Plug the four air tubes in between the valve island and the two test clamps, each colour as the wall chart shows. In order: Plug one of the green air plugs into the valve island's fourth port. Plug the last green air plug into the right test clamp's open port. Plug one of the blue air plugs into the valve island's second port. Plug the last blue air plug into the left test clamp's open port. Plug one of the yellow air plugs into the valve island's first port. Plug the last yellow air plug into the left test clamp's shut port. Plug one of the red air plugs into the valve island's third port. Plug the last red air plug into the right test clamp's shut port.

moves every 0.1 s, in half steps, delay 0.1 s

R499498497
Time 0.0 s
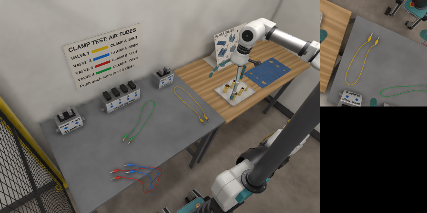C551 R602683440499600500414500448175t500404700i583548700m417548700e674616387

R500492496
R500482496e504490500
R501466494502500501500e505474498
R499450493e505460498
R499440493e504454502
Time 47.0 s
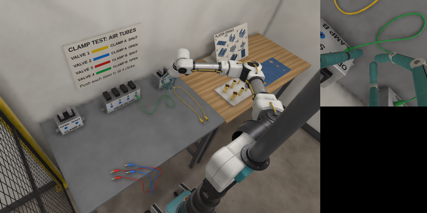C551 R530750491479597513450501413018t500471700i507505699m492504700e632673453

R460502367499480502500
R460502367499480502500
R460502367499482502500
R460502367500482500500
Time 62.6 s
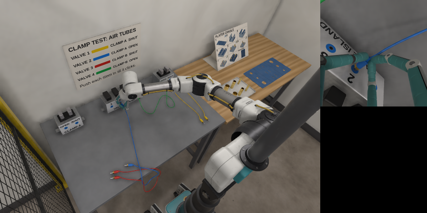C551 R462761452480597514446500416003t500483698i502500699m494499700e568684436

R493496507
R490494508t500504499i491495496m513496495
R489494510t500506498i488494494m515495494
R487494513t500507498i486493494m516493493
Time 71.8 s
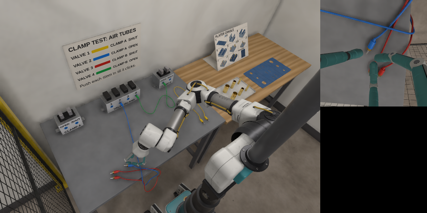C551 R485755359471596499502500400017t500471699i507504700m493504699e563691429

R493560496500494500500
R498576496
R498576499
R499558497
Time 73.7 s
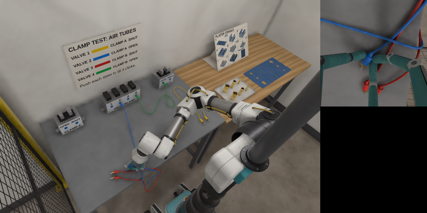C551 R484771358471596498506500400009t500478700i504502699m494502701e565699427

R501496498t500514494i481489490m523488488
R501488498t500510497i486492494m517491492
R499476497
R499464497
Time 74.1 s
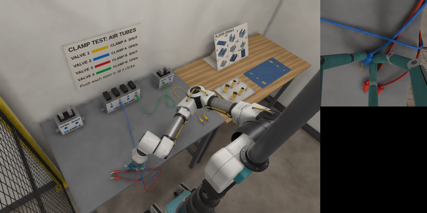C551 R484771358471596498506500400006t500480698i504501699m496501700e565699427

R499450497
R499440497
R501438496
R499442497
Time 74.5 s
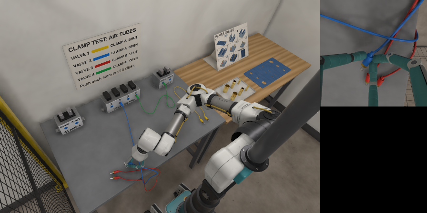C551 R484764359471596498506500400006t500479698i504501699m496501700e564695428

R501452496501500498500
R499464497
hold
hold
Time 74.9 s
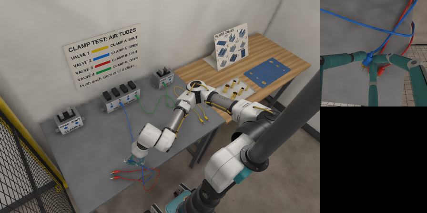C551 R484755358471596498506500400006t500479698i504501699m496501700e563691429

hold
R499498497
hold
hold
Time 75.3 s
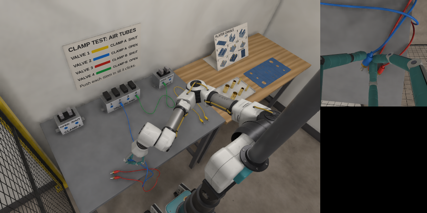C551 R484754358471596499506500400006t500479698i504501699m496501700e562690429

hold
hold
hold
hold
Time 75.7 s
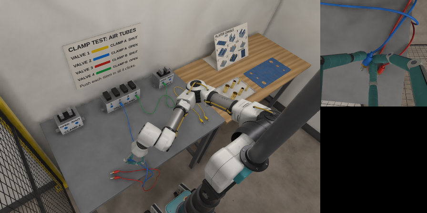C551 R484754359471596499506500400006t500479698i504501699m496501700e562690429

hold
R499498497
R499496497
R499490497
R499482497
R497474501
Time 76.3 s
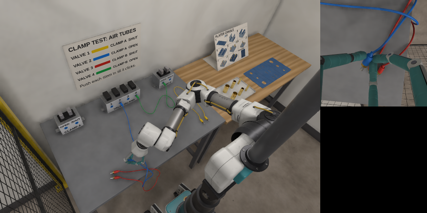C551 R484754359471596499506500400006t500479698i504501699m496501700e562690429

R496474514500506500500
R494478534500514500500
R491486566502526501500
R487494594502534501500
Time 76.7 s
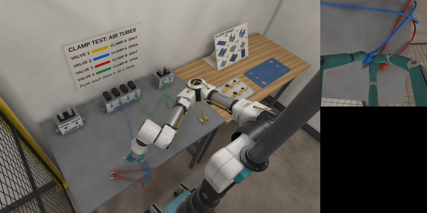C551 R483750361471596499503500400006t500479698i504501699m496501700e563688430

R484498613502542501500
R483500622500544500500
R482498624502546501500
R483500622502546501500
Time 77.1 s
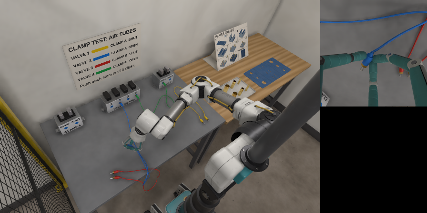C551 R481749379471596506480500402006t500479698i504501699m496501700e569688435

R483498622502546501500
R482498624502546501500
R483498625502546501500
R482498624502546501500e514488511
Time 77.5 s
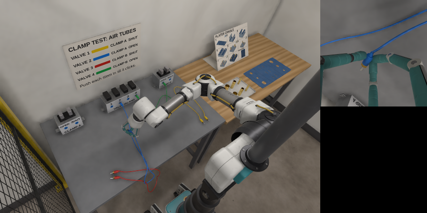C551 R478749402474596514454500411006t500479698i504501699m496501700e574687439

R483498625502546501500
R483496625502546501500
R484496616502544501500
R486498603503538502500
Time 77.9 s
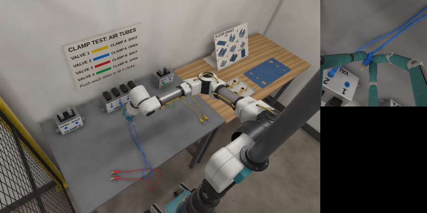C551 R475749424479595521432500427006t500479698i504501699m496501700e576685440

R489498572504528501500
R492498542503516499500
R495496518502508501500
hold
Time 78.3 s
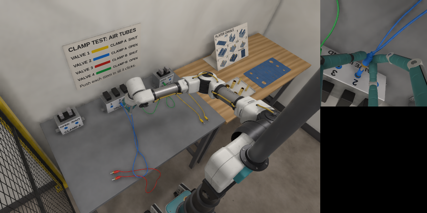C551 R473749439483595525419501441006t500479698i504501699m496501700e575684440

hold
hold
hold
hold
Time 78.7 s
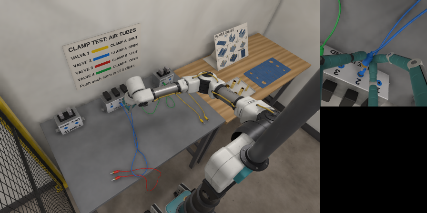C551 R473749440482595526418500442006t500479698i504501699m496501700e575684440

B500501500
B499506500
B498516500
B497527500
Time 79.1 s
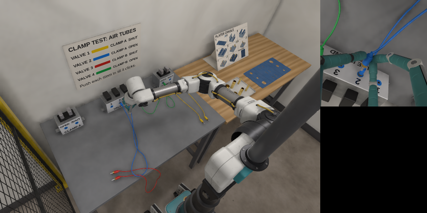C551 R472749440482595525418500442006t500479698i504501699m496501700e574684439

R492498490501500498500 B497538500
B496547500
B495554500
B494559500
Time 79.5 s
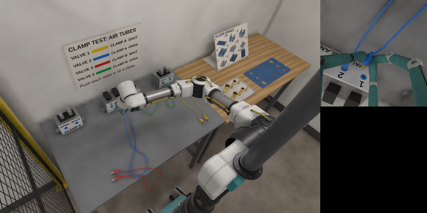C551 R461749430482595525418500442006t500479698i504501699m496501700e561684429

B494563499
B493567499
B493568500
B493568500
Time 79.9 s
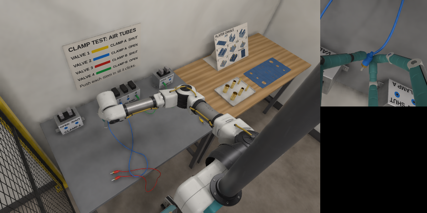C551 R441749412483595526418501442006t500479698i504501699m496501700e542684411

B494566500
B494563500
B494557500
B495550500
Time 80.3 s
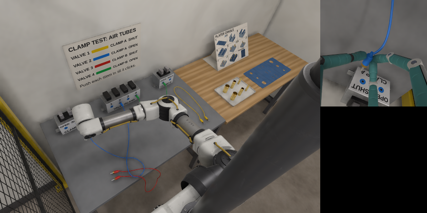C551 R420749393483595526418501442006t500479698i504501699m496501700e522684392

B496541500
B497532500
B498522500
B499512500
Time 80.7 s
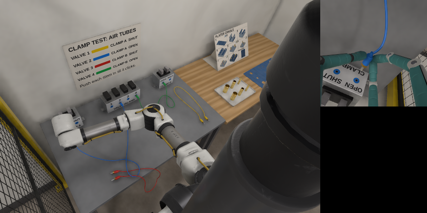C551 R406749380483595526418501442006t500479698i504501699m496501700e509684380

hold
hold
hold
hold
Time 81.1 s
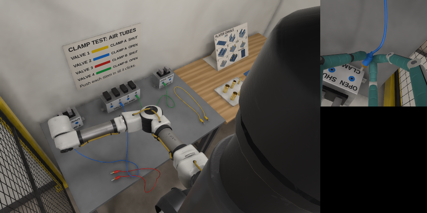C551 R404749379483595526418501442006t500479698i504501699m496501700e507684379

hold
hold
hold
hold
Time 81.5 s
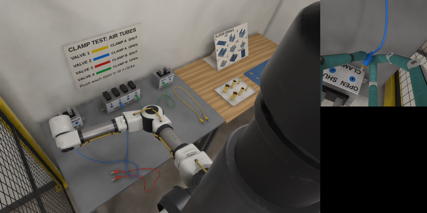C551 R404749379483595526418501442006t500479698i504501699m496501700e506684378

hold
hold
R496500502
R490502512
R477510533
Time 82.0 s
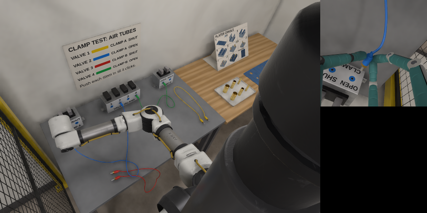C551 R404749379483595526418501442006t500479698i504501699m496501700e506684378

R465518551
R455528566
R453536569
R458536561i484492493m518491492
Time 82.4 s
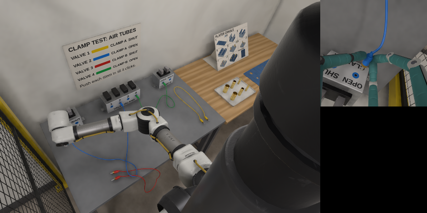C551 R398753389483595525418501443006t500479698i504501699m496501700e502684376

R467532548t500511497i482491492m520490491
R477522528t500513496i480490490m522489489
R487512516t500511497i482491492m519490491
R494504506t500509498i486493494m516492493
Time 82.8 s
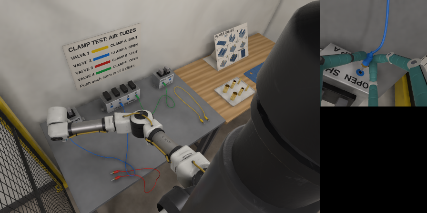C551 R392759397483595525418501442006t500480698i504501699m496501700e496685371

hold
hold
hold
hold
hold
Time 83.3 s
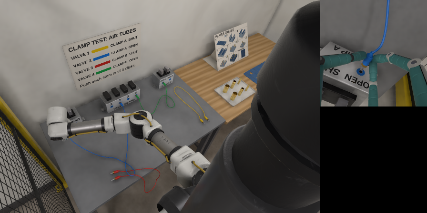C551 R392759398483595526418501442006t500479699i504501699m496501700e496685371

R497500501501500503500
R493502503502500504500
R492502505
R492502505
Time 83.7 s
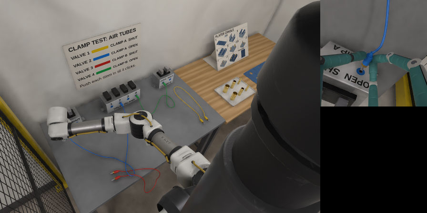C551 R391759398482595526418500442006t500479699i504501699m496501700e496686371

R493502503
R494502501
R494502501
R495502504
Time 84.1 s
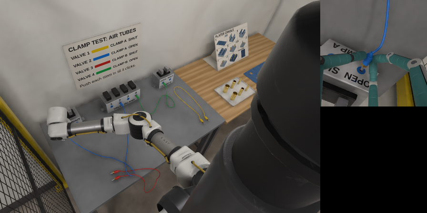C551 R390760399481595526418500442006t500479699i504501699m496501700e495686370

R495500504
R495498504
R495496504
R496496502
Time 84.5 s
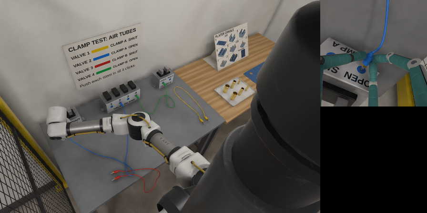C551 R389761400481595526418500442006t500479699i504501699m496501700e494686369

R497496501
hold
Rt500510497i484492493m517491492
Rt500512497i482491492m519490491
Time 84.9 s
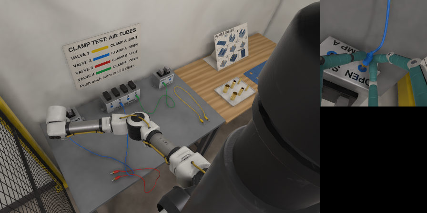C551 R389761401481595526418500442006t500479699i504501699m496501700e493686369

Rt500513496i480490491m521489490
Rt500514496i479490490m522488489
R497496501
R496496502
R495496504
R493498507
